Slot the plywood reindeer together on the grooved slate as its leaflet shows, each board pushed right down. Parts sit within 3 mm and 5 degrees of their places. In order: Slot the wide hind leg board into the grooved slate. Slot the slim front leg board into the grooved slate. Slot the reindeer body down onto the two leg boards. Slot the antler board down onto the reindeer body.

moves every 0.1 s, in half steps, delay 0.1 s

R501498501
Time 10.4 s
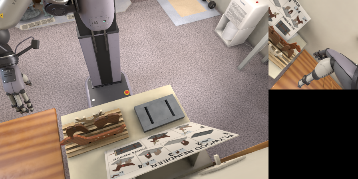C559 R418628323499600499530500404081t513490603i518589604m503589605r489590602e446552397

Re490494504
Re475486509
Re462480513
hold
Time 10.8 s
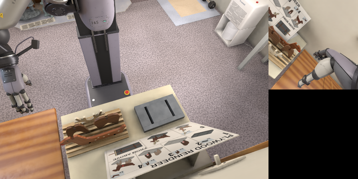C559 R418628323499600499529500404081t513490603i518589604m503589605r489590602e445551398

hold
hold
hold
hold
B500501504
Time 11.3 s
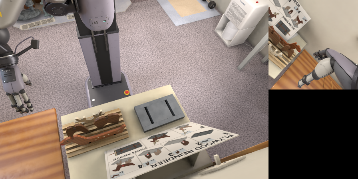C559 R418628323500600499529500404081t513490603i518589604m503589605r489590602e441549399

B500504513
B500509524
B500513534
B500515544
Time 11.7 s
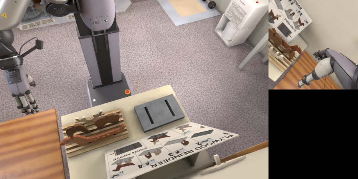C559 R424628322500600499533500406081t513490603i518589604m503589605r489590602e445549399

B499518553
B499521561
B499524568
B499525573
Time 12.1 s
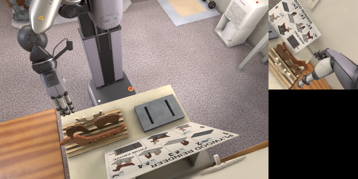C559 R452628321500600499547500412081t513490603i518589604m503589605r489590602e461549401

B499526576
B498527579
B498528580
B499527578
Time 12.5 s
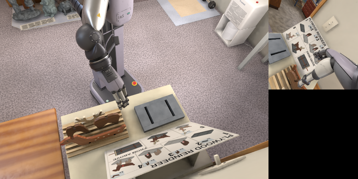C559 R493628329500600499566500425081t513490603i518589604m503589605r489590602e483549408

B499526575
B499525572
B499523567
B499520560
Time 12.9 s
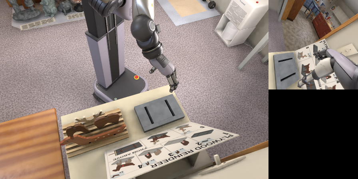C559 R531628346500600499582500442081t513490603i518589604m503589605r489590602e504549421

B499518551
B499515542
B500511533
B500507523
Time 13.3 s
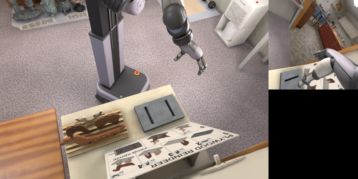C559 R555628362500600499590500456081t513490603i518589604m503589605r489590602e516549432

B500504511
hold
hold
hold
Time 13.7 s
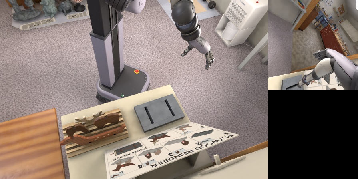C559 R561628367500600499592500460081t513490603i518589604m503589605r489590602e518549435

hold
hold
R486502495500502500500t500504501i500495501m500495500r500495500
R466508483500506500500t500511501i500488501m500488500r500488500
R436518465500514500500i500487501m500488500r500488500
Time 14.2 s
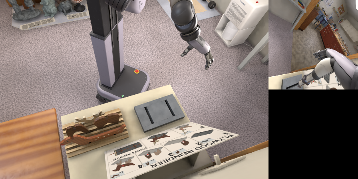C559 R560628367500600499591500460081t513491604i518588605m503588605r489589602e518549435

R413526452500520500500t500512500i500489500m500488500r500489500
R393534441500526500500t500511500i500489500m500488500r500488500
R382536435500530500500t500512500i500489500m500488500r500488500e485500446
R375538434499534501500t500512500i500489500m500488500r500488500e501510448
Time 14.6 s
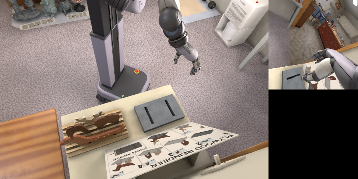C559 R551631361500600499588499453058t513503605i518573606m503575605r490575602e515548429

R372536434499538501500t500511500i500495500m500493500r500495500e509516448
R373536432499540501500t500505500i500494500m500495500r500495500
R373538432499542501500t500503500m500496500r500496500
R372538431499542501500t500502499i500497499m500499499
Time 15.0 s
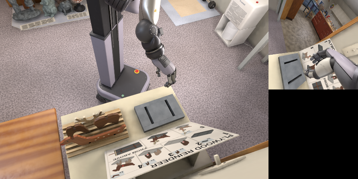C559 R529638349500600499576499435031t513518605i518562606m503561605r490563602e514550420

R372538431500542503500t501512497i500492498m500496499
R372538434500540503500t500502500i500498500m500499500
R373538435499540501500t501508499i500495500m500497500
R375540437499538501500t499496502i500504501m500501501
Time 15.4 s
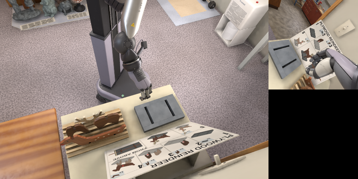C559 R508644338500600500559500419019t513524603i518555605m503558605r490559602e510552407

R375540437499534501500t500496501
R382540438499528501500e444538423
R392540442499522501500e441540429
R413534454500516500500t500499500
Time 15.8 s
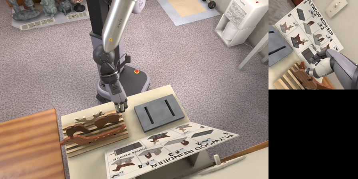C559 R491650328500600500544500410024t513522605i518558605m503558605r490559602e502557395

R440528470
R467520485
R486512495
R494506500499500501500
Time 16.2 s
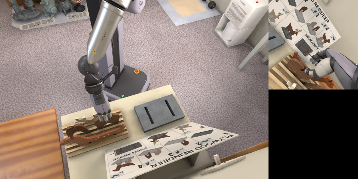C559 R477656321500600500536500407026t513520605i518559605m503558606r490559602e495562387

hold
R501498501
hold
hold
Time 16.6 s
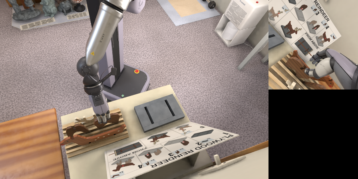C559 R476657321499600500536500407026t513520605i518559605m503558606r490559602e495563386

hold
hold
hold
R501498504
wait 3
R501516501
R501538501
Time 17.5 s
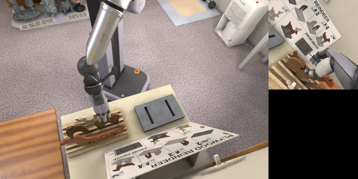C559 R477657321499600499536500407026t513520605i518559605m503558606r490559602e495563387

R503564500
R503578500
R503574500
R503562503t500505500i500495500m500495500r500495500
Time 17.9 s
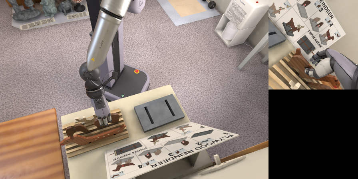C559 R477665321499600500536500407026t513520605i518559605m503559606r490559602e493567383

R503540506t500506500i500494500m500494500
R501524504i500494500m500494500r500494500
Rt500505500i500494500m500494500r500494500
R500502503t500505500i500494500m500494500r500494500
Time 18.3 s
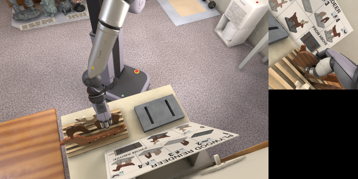C559 R477673321499600500536500407015t513525605i518553606m503553606r490554602e491571379

Rt500505500i500494500m500494500r500494500
Rt500505500i500494500m500494500r500494500
R500498503t500501499m500498499r500494500
Rt500507497i500497498r500494500
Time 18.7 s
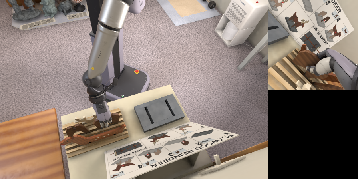C559 R477674321499600499536500407006t513528605i518547606m503547606r489547603e491571379

Rt501512496i500496497m500498498r500498499
R500496503r500497499
R501486504
R501474504t500510497i499496499
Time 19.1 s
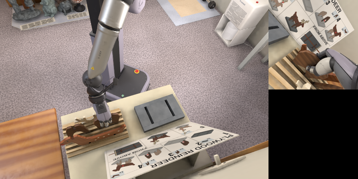C559 R477674321499600500536500407005t513529605i518546605m503546605r489545603e491571379

R501460504r501496498
R503452503r501495498
R503452503
R501460504i500495498r501498499
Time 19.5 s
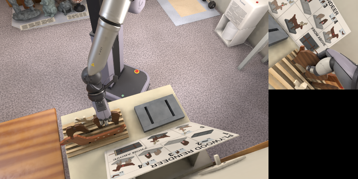C559 R477669321499600499536500407005t513529605i517547606m503546605r489544603e492568381

R500474503e497486511
hold
hold
hold
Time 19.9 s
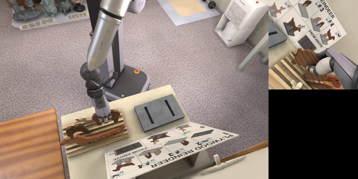C559 R477664322499600499536500407005t513529605i518547605m503546605r490544603e492566384

hold
R516492507500494500500
R531488514500486500500
R553482521499474499500
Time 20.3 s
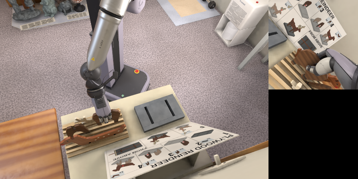C559 R477664322499600500537500407005t513529605i518547605m503546605r490544603e492565384

R567480526499464499500
R577478530499456499500
R581480531500452500500
R578480531499450499500
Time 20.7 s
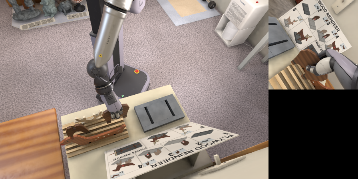C559 R488661325500600499555499416005t513529605i518547605m503546605r490544603e495563387

R574482530499448499500
R571482527499448499500
R570484526499448499500
R570486526499448501500
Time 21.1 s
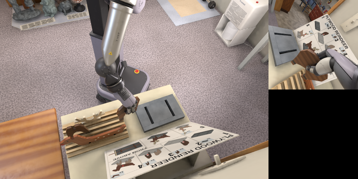C559 R499658330501600498576498435005t513529605i518547605m503546605r490544603e498561389

R567488526499448501500e510498504
R567488526499448501500
R567486526499448499500
R567486526499448499500
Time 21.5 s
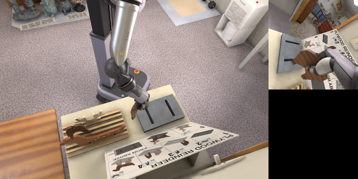C559 R510656333501600497592498460005t513529605i518547605m503546605r490544603e500560390

R564486526499448499500
R565490527497448500500
R567492526497448500500
R568496527499448501500
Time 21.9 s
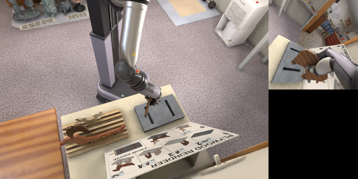C559 R519655336502600497599498485005t513529605i518547605m503546605r490544603e503561391

R571498527499448501500
R574504527499448501500
R575510529497450500500e525522491
R577520530499450499500t498509497
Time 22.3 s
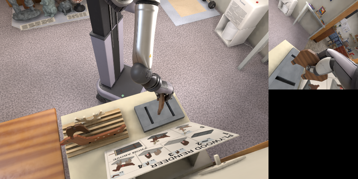C559 R531655340502600496598499517005t513529605i518547605m503546605r490544603e508563391

R575528532499450499500
R568542527497454500500
R558552523499462501500
R541554518500474500500
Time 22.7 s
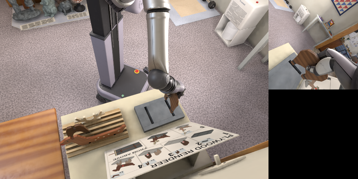C559 R543660344503600496590499543005t513529605i518547605m503546605r490544603e513568389

R524548512
R510532507
R504516504
hold
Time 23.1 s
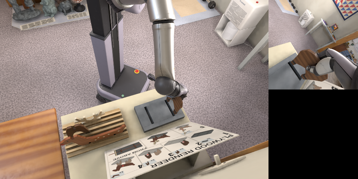C559 R547668345503600496586499550005t513529605i518547605m503546605r490544603e517574386

hold
hold
R499498501
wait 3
R499498501
hold
hold
R496498501499500501500
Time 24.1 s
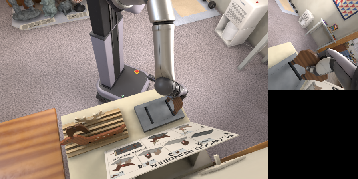C559 R547668345503600496586499550005t513529605i518547605m503546605r490544603e517575386

R492502500
R490504499499498501500
R492504500
R496504501
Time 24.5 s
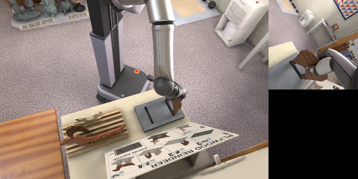C559 R546669345503600496586500551005t513529605i518547605m503546605r490544603e517575386

R499506501
R500506503
R500506506
R499504507
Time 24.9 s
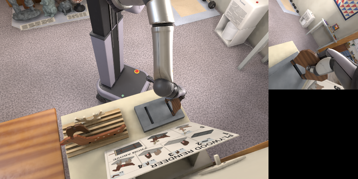C559 R546670345503600496586500551005t513529605i518547605m503546605r490544603e517576385

R499506504501500501500
R500506500506500503500
R501508496507500504500
R503510494507500504500
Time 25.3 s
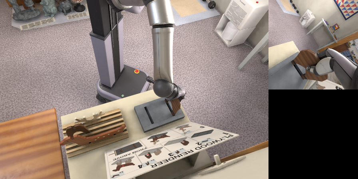C559 R546671345502600497586500551005t513529605i518547605m503546605r490544603e517576385

R501510496
R501512499
R500512503
R500512503
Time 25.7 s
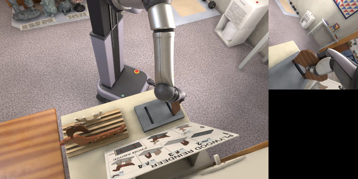C559 R546673344500600500586500551005t513529605i518547605m503546605r490544603e518580384

hold
R500498503
hold
R499498501
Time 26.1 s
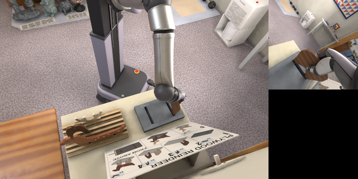C559 R546674345500600500586500551005t513529605i518547605m503546605r490544603e518580383

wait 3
Rt500508498i500496499r500498499
R500500500t500504499i500498500m500499500r500499499
Rt500499500i500501500m500501500r500501500
R500496500t500498500i500502500m500502500r500502500
R500480500t500497500i500503500m500503500r500503500
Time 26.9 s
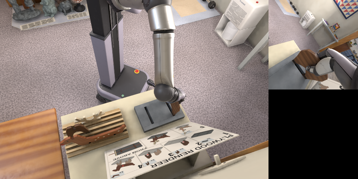C559 R546674344500600500586500551007t513528605i518548606m503547605r490544602e518580383

R500460500t500496500i500504500m500504500r500504500
R500432503t500493500i500508500m500510500r500513500
R496412501500502500500t500495500
R482406499500510500500
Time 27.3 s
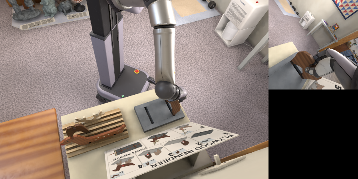C559 R546667344500600500586500551019t513522605i518554606m503554605r489553602e518578385

R460412492499522499500
R433430482499534499500
R411446474499542499500e449452512
R399462472499546499500e446460506
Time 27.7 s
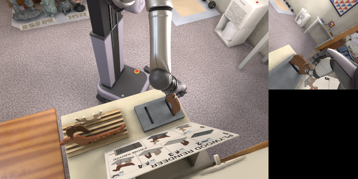C559 R539654342501600499592499540024t513521605i518557606m503558605r490558602e515568390

R396474472499548499500e446468504
R399482472497550500500e452474503
R403486470497552500500
R405490469497552500500
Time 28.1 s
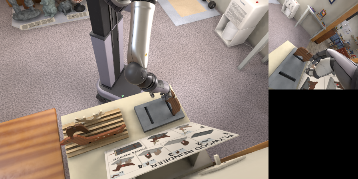C559 R523650338501600498599499514024t513521605i518557606m503558605r490558602e506563391

R408492469499550499500
R412496470499550499500
R413496471499550499500
R413498471497550497500
